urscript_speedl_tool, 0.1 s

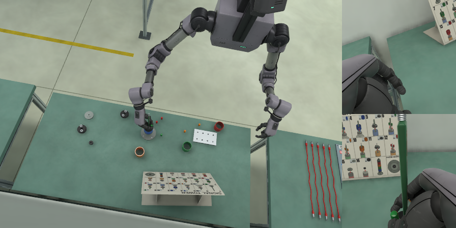R 8 1302 501, 59 80 -11, -34 12 -93, 1, tips 16 34 125, 21 57 126, 5 44 68, -12 41 61, -27 38 55. L 677 1293 474, -30 95 5, 6 -4 100, 14, tips 15 -26 125, 22 -67 126, 5 -43 74, -11 -40 66, -27 -37 59. Base. Camera 1452, 9 91 41, 99 -10 0

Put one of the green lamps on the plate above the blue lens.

speedl(in_tool([-0.008, 0.002, 0.012, 0.00, 0.00, 0.00]), a=5) # right
rq_move(255) # right
set_thumb([0.000, 0.000, 0.000]) # right
set_index([0.000, 0.000, 0.000]) # right
set_middle([0.000, 0.000, 0.000]) # right
set_ring([0.000, 0.000, 0.000]) # right
set_little([0.000, 0.000, 0.000]) # right
speedl(in_tool([0.000, 0.000, 0.000, 0.00, 0.00, 0.00]), a=5) # left
rq_move(217) # left
set_thumb([0.000, 0.000, 0.000]) # left
set_index([0.000, 0.000, 0.000]) # left
set_middle([0.000, 0.000, 0.000]) # left
set_ring([0.000, 0.000, 0.000]) # left
set_little([0.000, 0.000, 0.000]) # left
set_base([0.000, 0.000, 0.00])
